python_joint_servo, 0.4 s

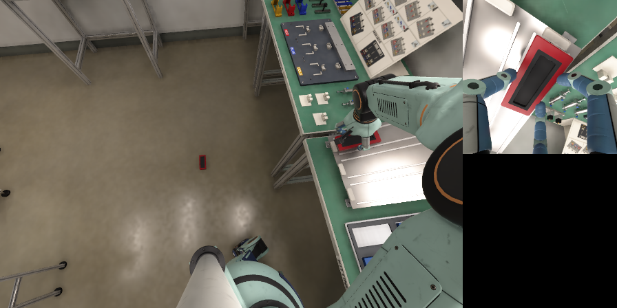R joints -37 39 88 -40 41 -1, 527 300 921, 37 -16 -92, 39 92 0, 62, tips 0 -46 147, 30 19 145, -31 19 145. Torso joints 280. Base. Head 60 69. Camera 1 259 1504, 18 31 -93, 86 -50 0
arm.servo_j([-0.645, 0.687, 1.538, -0.698, 0.713, -0.018])
arm.gripper.move(0.062)
arm.move_thumb(0.000, -0.046, 0.147)
arm.move_index(0.030, 0.019, 0.145)
arm.move_middle(-0.031, 0.019, 0.145)
torso.move(0.280)
base.move(0.000, 0.000, 0.000)
head.move(1.045, 1.198)

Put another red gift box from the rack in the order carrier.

arm.servo_j([-0.626, 0.577, 1.645, -0.636, 0.712, -0.085])
arm.gripper.move(0.048)
arm.move_thumb(0.000, -0.027, 0.143)
arm.move_index(0.028, 0.005, 0.144)
arm.move_middle(-0.031, 0.008, 0.144)
head.move(1.043, 1.198)
